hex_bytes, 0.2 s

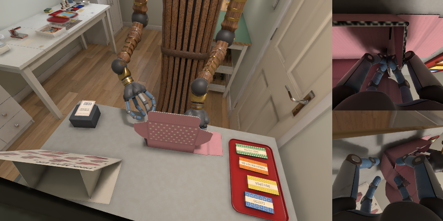R -89 670 565, 50 65 -57, 39 -76 -52, 70, tips 0 -45 179, 45 0 179, -1 44 179, -45 0 178. L 160 714 417, -3 86 -51, 78 34 52, 3, tips 0 12 173, 8 -2 173, -2 -10 173, -11 4 174. Base. Camera 751, 3 75 66, 100 -3 0

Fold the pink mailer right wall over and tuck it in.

8B887D8CF80A6EA7A7A328008008008008008008008008008008008007FA8017F2800800800FFF800800800800800800800800800800800800800800800
